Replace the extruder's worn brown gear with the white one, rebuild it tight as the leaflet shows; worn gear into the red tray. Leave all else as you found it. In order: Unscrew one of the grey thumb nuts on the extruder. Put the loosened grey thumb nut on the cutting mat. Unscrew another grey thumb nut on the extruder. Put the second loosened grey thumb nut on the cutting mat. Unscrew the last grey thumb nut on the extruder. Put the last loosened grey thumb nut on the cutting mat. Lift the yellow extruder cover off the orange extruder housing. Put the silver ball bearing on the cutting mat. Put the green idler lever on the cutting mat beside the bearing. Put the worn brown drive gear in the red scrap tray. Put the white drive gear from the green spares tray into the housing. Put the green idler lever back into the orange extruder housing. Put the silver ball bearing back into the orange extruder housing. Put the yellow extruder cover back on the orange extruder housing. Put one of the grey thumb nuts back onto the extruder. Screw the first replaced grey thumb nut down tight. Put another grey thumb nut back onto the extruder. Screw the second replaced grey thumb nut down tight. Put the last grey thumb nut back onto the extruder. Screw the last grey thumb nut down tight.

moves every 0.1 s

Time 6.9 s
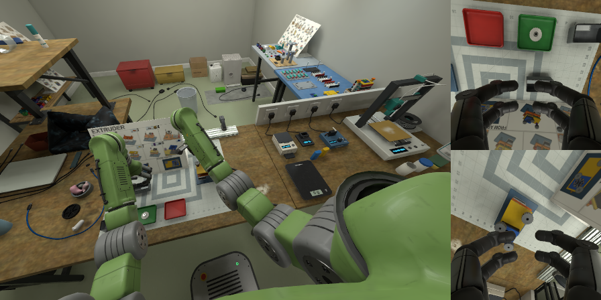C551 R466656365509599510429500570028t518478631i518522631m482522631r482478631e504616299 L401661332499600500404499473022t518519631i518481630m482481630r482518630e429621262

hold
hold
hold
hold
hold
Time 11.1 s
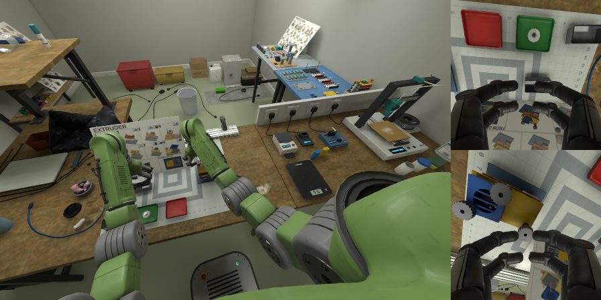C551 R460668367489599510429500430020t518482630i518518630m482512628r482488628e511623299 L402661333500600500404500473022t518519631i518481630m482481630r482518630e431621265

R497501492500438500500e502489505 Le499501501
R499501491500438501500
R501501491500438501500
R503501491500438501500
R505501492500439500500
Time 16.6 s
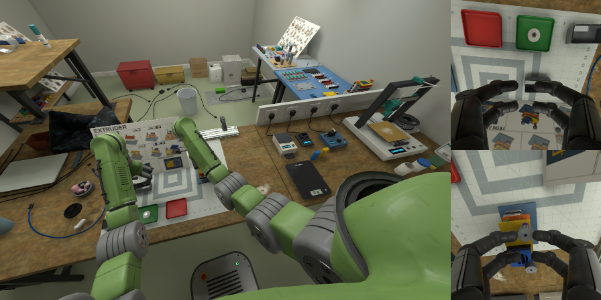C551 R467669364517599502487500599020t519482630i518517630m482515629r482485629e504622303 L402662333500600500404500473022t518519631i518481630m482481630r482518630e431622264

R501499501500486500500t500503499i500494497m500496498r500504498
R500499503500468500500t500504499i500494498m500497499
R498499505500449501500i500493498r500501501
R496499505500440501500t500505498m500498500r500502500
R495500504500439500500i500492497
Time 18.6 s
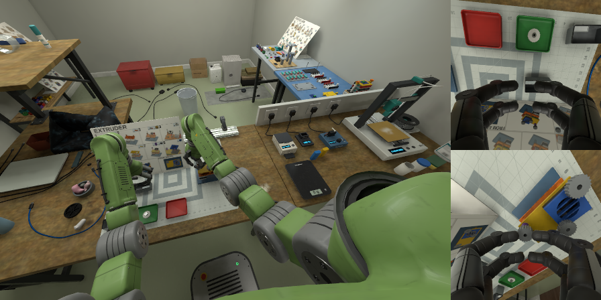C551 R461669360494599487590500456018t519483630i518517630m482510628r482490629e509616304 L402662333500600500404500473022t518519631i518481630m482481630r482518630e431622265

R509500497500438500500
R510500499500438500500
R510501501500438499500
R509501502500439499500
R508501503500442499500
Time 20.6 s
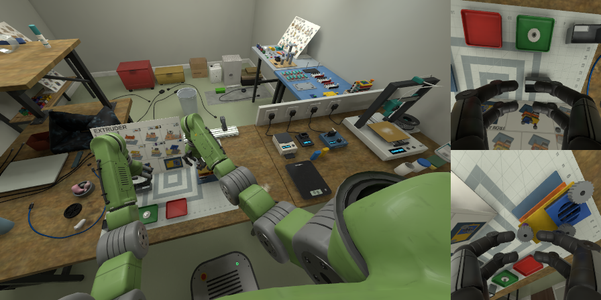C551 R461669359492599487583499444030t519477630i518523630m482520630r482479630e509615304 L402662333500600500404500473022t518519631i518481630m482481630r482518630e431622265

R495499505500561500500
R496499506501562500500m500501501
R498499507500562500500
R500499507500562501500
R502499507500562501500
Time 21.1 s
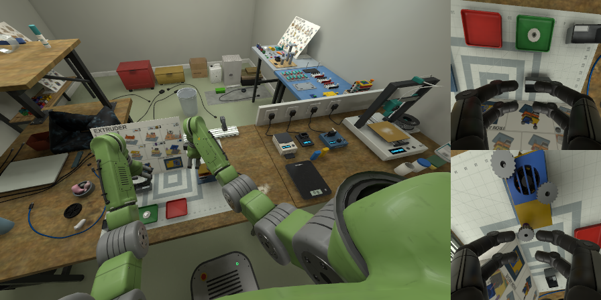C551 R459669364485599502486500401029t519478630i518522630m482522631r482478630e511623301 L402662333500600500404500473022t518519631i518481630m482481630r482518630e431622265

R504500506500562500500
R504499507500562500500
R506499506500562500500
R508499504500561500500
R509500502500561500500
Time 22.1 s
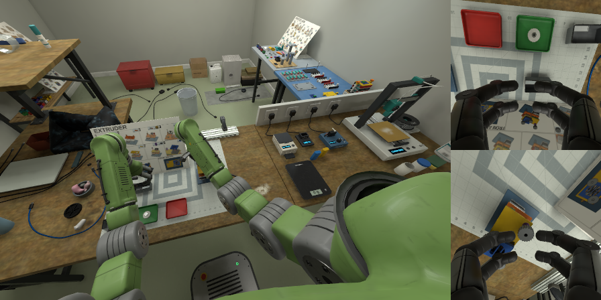C551 R466669366510599510431500572029t519478630i518522630m482522631r482478630e507625300 L402662333500600500404500473022t518519631i518481630m482481630r482518630e431622265

R506500492500562500500
R504500492500557500500
R503499494500536500500
R502499497500514500500
hold
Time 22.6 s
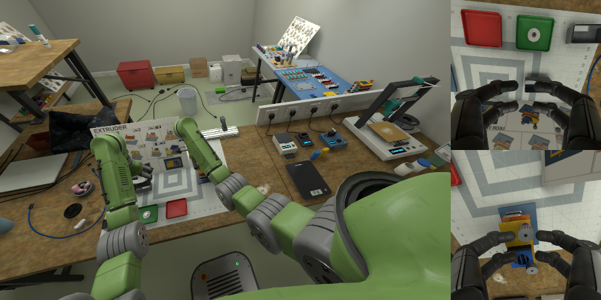C551 R467669364514599502491500600029t519478630i518522630m482522631r482478630e505623302 L402662333500600500404500473022t518519631i518481630m482481630r482518630e431622264

hold
Rt500503500i500498500m500497500r500502500
R501499499500499500500t500505500i500495500m500495500r500504500
Rm500495500
R502499499500499500500t500503500i500495500m500495500r500504500
R502499499500499500500t500500501i500495500m500496500r500504500
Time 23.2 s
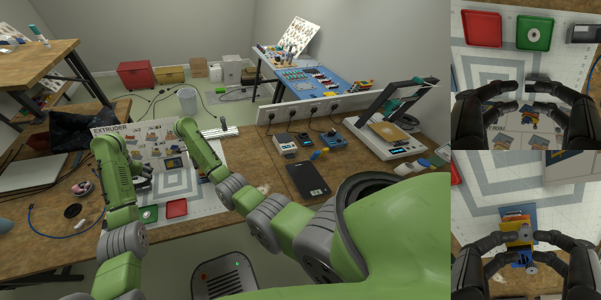C551 R468669364515599502489500599020t519482630i518518631m482516631r482483630e505623302 L402662333500600500404500473022t518519631i518481630m482481630r482518630e431622265

R502499499500498500500t500499500i500498499m500498499r500501500
R501499500500494500500t500502498i500495497m500496497r500504498
R501500501500486500500t500505496i500491495m500493495r500507496
R500499503500467500500t500505497m500493496r500507496
R498499505500449500500t500506498i500491497m500494499r500505498
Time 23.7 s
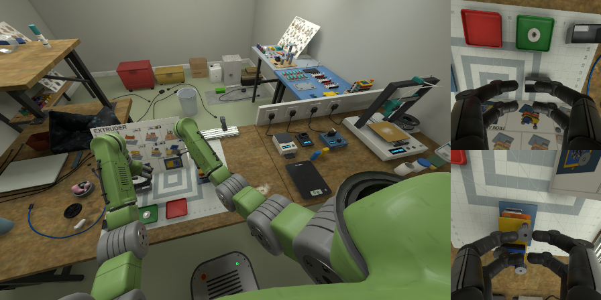C551 R467669365513599506456500590019t519482630i518517630m482508626r482490626e505624302 L402662333500600500404500473022t518519631i518481630m482481630r482518630e431622264

R496499505500440500500t500507498i500490496m500496500r500504499
R495499504500438501500t500508497i500488495m500496499r500504499
R494499502500438501500m500497499
R493500501500439500500
R493500499500439500500t500506497i500489495m500500501r500500501
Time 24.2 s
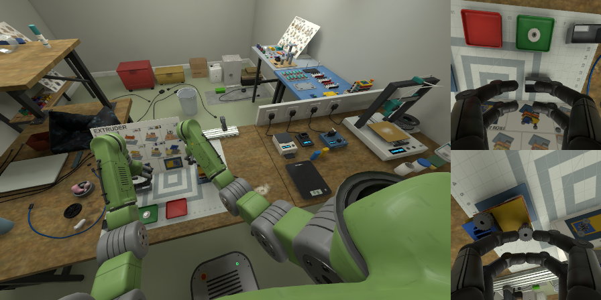C551 R463669368500599514400500501018t519483631i518517631m482506627r482493626e508626299 L402662333500600500404500473022t518519631i518481630m482481630r482518630e431622264

R493500497500438500500t500504498i500491496m500502501r500498502
R494500495500438500500t500503498i500493497m500503502r500497502
R495500494500438500500t500503499i500494498m500504502r500496502
R497500492500438500500t500502499i500495498
R498500491500439500500m500503501r500497501
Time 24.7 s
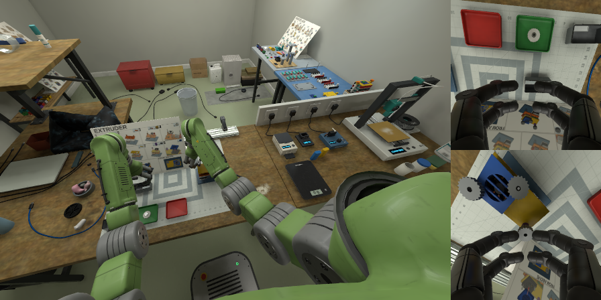C551 R459669365488599506457500410019t519483631i518517631m482510629r482489629e510625300 L402662333500600500404500473022t518519631i518481630m482481630r482518630e431622265

R500500491500439500500
R501500491500438500500t500504499i500494498m500499500r500501500
R503500491500438500500t500504498i500492497m500497499r500503499
R505500491500438500500
R507500493500438500500
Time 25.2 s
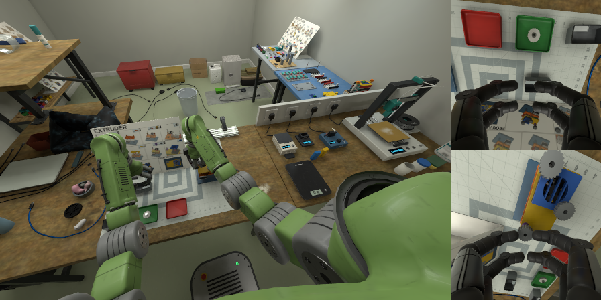C551 R459669360490599492562500422019t519483631i518517631m482508629r482490628e510620302 L402662333500600500404500473022t518519631i518481630m482481630r482518630e431622265

R508500494500438500500t500505498m500499499
R509500496500438500500i500491496m500499499r500501499
R510500497500438500500
R510500499500439500500
R510500501501438500500i500492497
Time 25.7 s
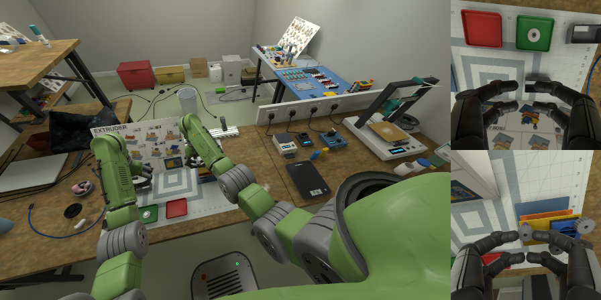C551 R464669359503599487598500521018t519483631i518517631m482508628r482491628e507612304 L402662333500600500404500473022t518519631i518481630m482481630r482518630e431622265

R509500503501438500500t500504498i500493497m500501501r500499501
R508500504500442500500
R505500503500463500500i500494497m500502501r500498501
R503500501500486500500t500503499
Ri500495498r500498501
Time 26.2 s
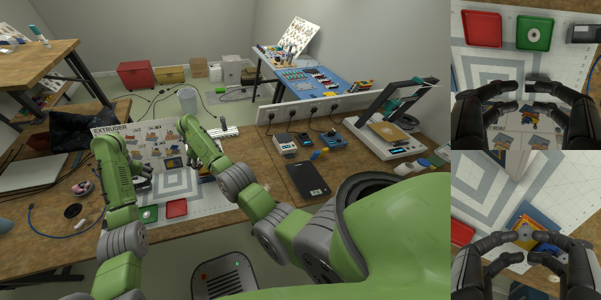C551 R467669360510599492563500577019t519482631i518517631m482509629r482489629e507607303 L402662333500600500404500473022t518519631i518481630m482481630r482518630e431622265

R501500499
R501500499500501499500r500501500
R500500498500507500500t500501500i500498500r500501500
R499500497500516500500t500499500i500501500r500500499
R497500496500534500500t500498500m500501500r500498500
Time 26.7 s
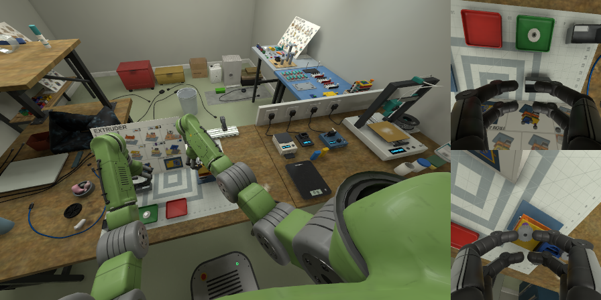C551 R466669360509599491575500566020t519482631i518517631m482509629r482489629e506608303 L402662333500600500404500473022t518519631i518481630m482481630r482518630e431622265

R495500495500551500500t500497500i500502500m500503500r500497500
R493499496500560500500t500497500i500503500m500503500r500497500
R493498498500562500500t500495500i500506500m500508501r500493501
R493498500500562500500t500498499i500506499m500509501r500492501
R493499501500562500500i500503499m500508501
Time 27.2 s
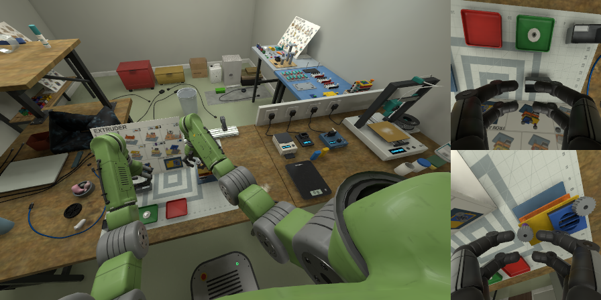C551 R461669359496599488593499464031t519477631i518523631m482518630r482481630e508614303 L402662333500600500404500473022t518519631i518481630m482481630r482518630e431622265

R494499503500562501500t500501500i500499500m500505501r500496501
R495499505500561501500
R496499506500562500500
R498499507500562500500m500501500
R500499507500562500500
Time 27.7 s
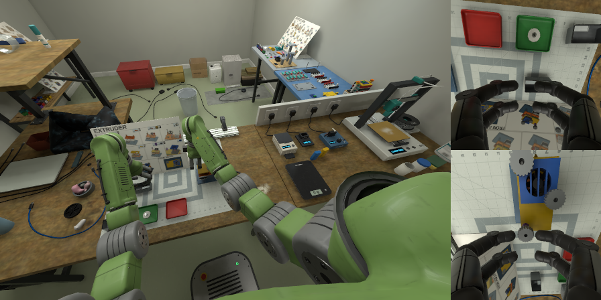C551 R459669363487599499509500400029t519478631i518522631m482521630r482479630e510622301 L402662333500600500404500473022t518519631i518481630m482481630r482518630e431622265

R501500507500561500500
R503500507500562500500
R505499507500562500500
R507499505500562500500r500499500
R508499504500561500500
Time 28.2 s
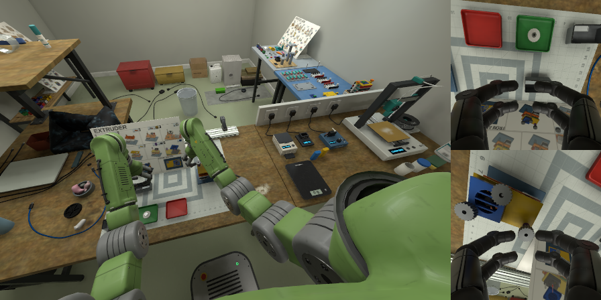C551 R461669367493599511414500449028t519478631i518522631m482522630r482478630e509625300 L402662333500600500404500473022t518519631i518481630m482481630r482518630e431622265

R509500502500561500500
R509499500500562500500
R510499498500562500500
R510499497500562500500
R508499495500562500500
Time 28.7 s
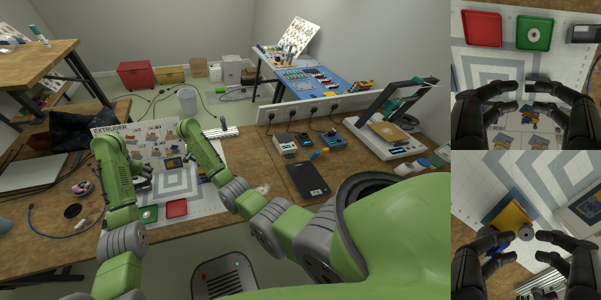C551 R466669367507599511417500556028t519478631i518522631m482522630r482478630e507626300 L402662333500600500404500473022t518519631i518481630m482481630r482518630e431622265

R507500493500561500500
R506500492500561500500
R505500492500557500500
R503499495500537500500
hold
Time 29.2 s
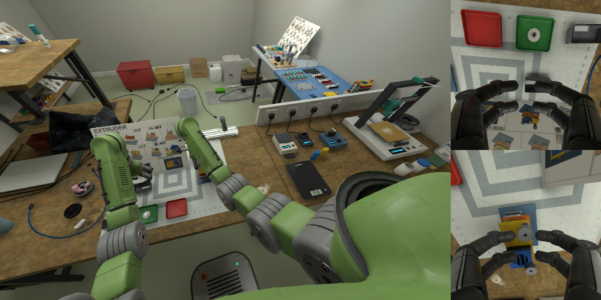C551 R468669364512599502490500600028t519478631i518522631m482522630r482478630e506624302 L402662333500600500404500473022t518519631i518481630m482481630r482518630e431622265

hold
hold
Rt500505500i500495500m500495500r500505500
hold
R501499498500499500500t500505500i500495500m500495500
Rt500498500i500495500m500495500r500505500
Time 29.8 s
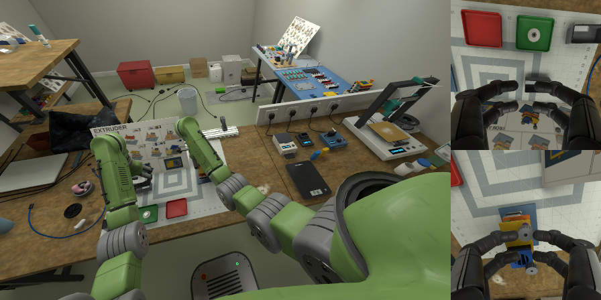C551 R468669364512599502489500599021t519482631i518518631m482517630r482482630e506624302 L402662333500600500404500473022t518519631i518481630m482481630r482518630e431622265

R501499499500499500500t500499499i500497498m500498499r500502499
R501500499500498500500t500502497i500493496m500495497r500505497
R501500499500494500500t500506497i500490494m500493496r500507496
R501499500500486500500i500490495m500493496r500507496
R500499502500467500500t500507498i500488495m500494498r500507498
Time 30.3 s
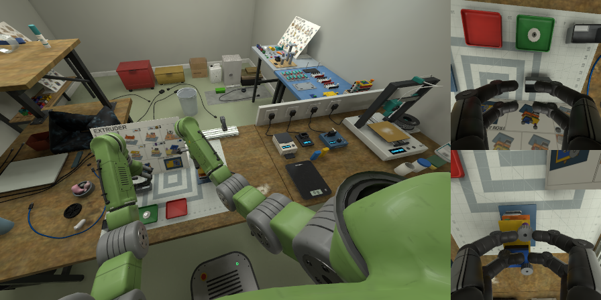C551 R467669364512599503474500597019t519482630i518517630m482509626r482491626e506624302 L402662333500600500404500473022t518519631i518481630m482481630r482518630e431622264

R498499505500449500500m500496499
R496499505500440500500r500502500
R495500504500438500500i500487494
R494500502500437500500m500499500
R493500501500437500500t500505497i500489494m500500501r500499500
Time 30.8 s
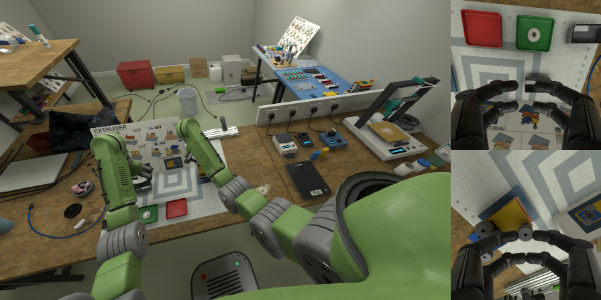C551 R464669367503599512403500523019t519483630i518517631m482507626r482493626e507625300 L402662333500600500404500473022t518519631i518481630m482481630r482518630e431622264

R493500499500438501500t500504498i500490495m500501501r500498501
R493500497500438501500i500491496m500503501r500497501
R494500495500438500500t500503498i500492496m500503501r500497501
R495500493500437500500t500503499i500492497
R496500492500437500500t500504498i500491496m500501500r500500501
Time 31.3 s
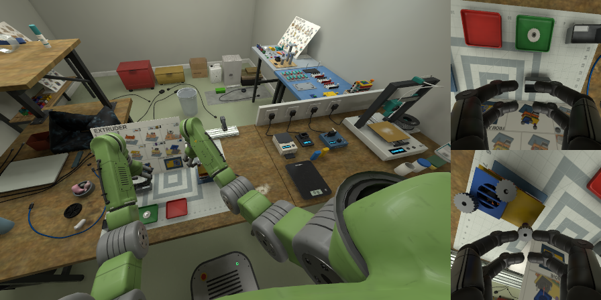C551 R459669366491599507437500422019t519482630i518517631m482510628r482489627e509625300 L402662333500600500404500473022t518519631i518481630m482481630r482518630e431622264

R498500491500438500500t499506497i500488494m500497498r500503499
R500500491500438500500m500496498r500504498
R502500491500438500500t500509497i500486494m500494498r500506498
R504500491500438500500m500496499r500504499
R505500492500438500500t500508497i500487494m500498500r500502500
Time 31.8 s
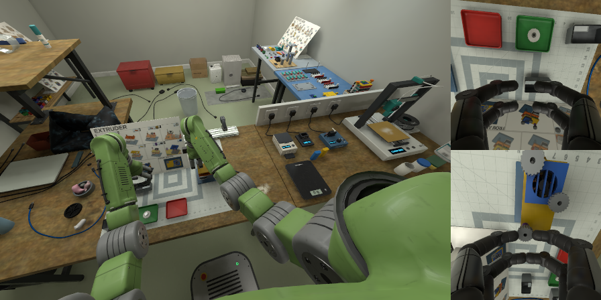C551 R459669361490599495543500410018t519483631i518517632m482506627r482493627e509621302 L402662333500600500404500473022t518519631i518481630m482481630r482518630e431622265

R507500493500438500500t500506497i500489495m500501501r500500501
R508500494500438500500t500505498i500490496m500502501r500498501
R509500495500438500500t500504498i500492496m500503501r500497501
R510500497500438500500t500503499i500493497m500503502r500496502
R510501499500438500500m500503502
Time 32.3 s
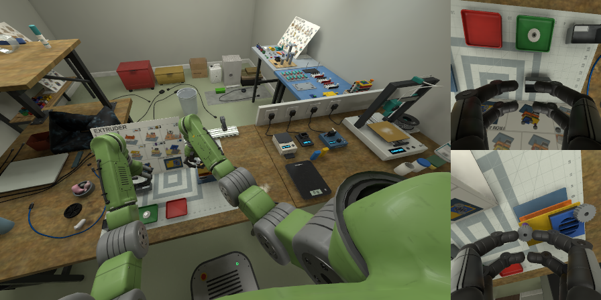C551 R463669359500599489600500499019t518483631i518517632m482509629r482490629e508615303 L402662333500600500404500473022t518519631i518481630m482481630r482518630e431622265

R510501501500438500500i500494498m500503502
R509500503500438500500t500502499r500498501
R508500504500443500500
R505500503500463499500t500503499r500500499
Rt500505498i500492496m500498498r500502498
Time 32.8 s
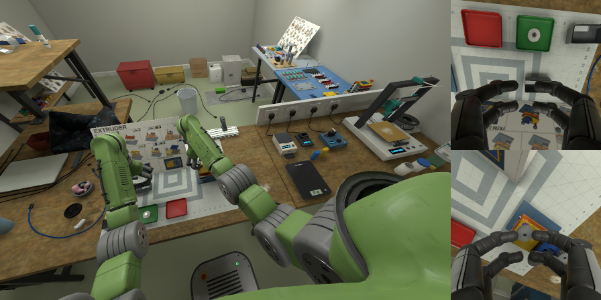C551 R466669361509599493564500577019t518482631i518516632m482512630r482488629e507609302 L402662333500600500404500473022t518519631i518481630m482481630r482518630e431622265

R501501499500498500500t500506498i500491496m500497498r500503498
hold
R501500499500500500500m500498499
Rt500506497i500490495m500498499r500502499
Rt500507497i500489495m500498499r500502499
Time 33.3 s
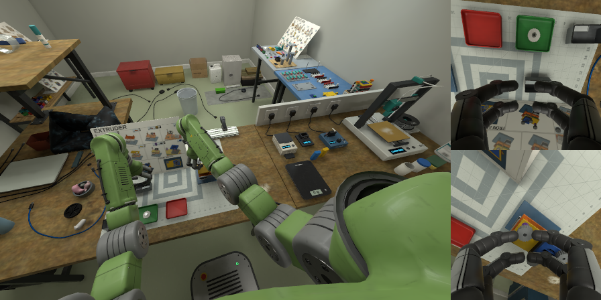C551 R467669361508599493563500578019t518482631i518516631m482508628r482491628e507609302 L402662333500600500404500473022t518519631i518481630m482481630r482518630e431622265

R501501498500502500500t500505498i500492497
R500501498500507500500t500502499i500497499m500501500r500499500
R499501497500516500500t500499500i500501500r500498501
R497500496499535500500t500498500m500503501r500497501
R495500495499552499500t500497500i500502500m500503501r500497501e499502505 Le499501502
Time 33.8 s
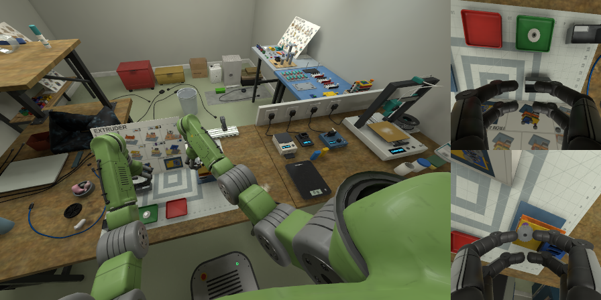C551 R465669359506599490586500551021t518481631i518518632m482509628r482490628e507610303 L402662333500600500404500473022t518519631i518481630m482481630r482518630e431622265

R493499497499560499500t500497500i500503500m500504500r500496500 Le500497502
R492498498499562500500t500494501i500506500m500508501r500492501
R492498499499562501500t500495499i500507499m500511501r500490501
R493498501499562501500t500499500i500503499m500509502r500491502
R494499503499562500500t500501499m500506501
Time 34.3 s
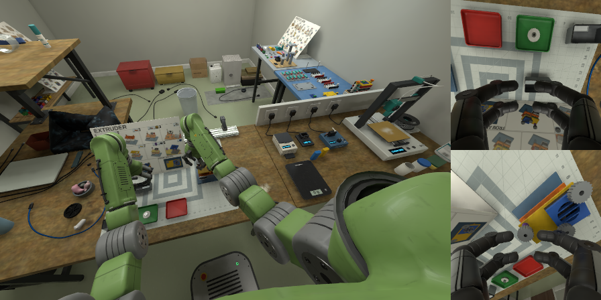C551 R460668360493599489583500444033t518476631i518524631m482520630r482479630e508615303 L402662333500600500404500473022t518519631i518481630m482481630r482518630e431622264

R495499504499562501500t500502500m500503501r500497501
R496499506500561501500i500499500m500502501
R498499507500561501500
R500499507500562501500
R501500507500562501500
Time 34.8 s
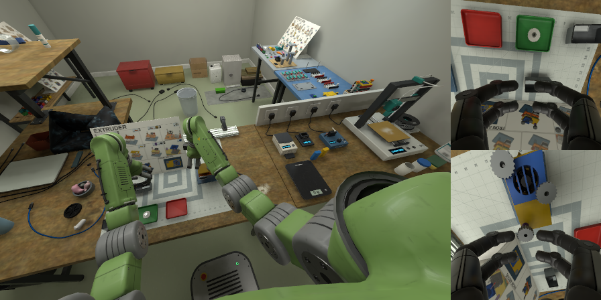C551 R459668364486599502486500401031t518477631i518523631m482523631r482477630e511623300 L402662333500600500404500473022t518519631i518481630m482481630r482518630e431622264

R503500507500562501500
R505499507501561501500
R507499506501561501500
R508499504501562501500
R509500502501562500500
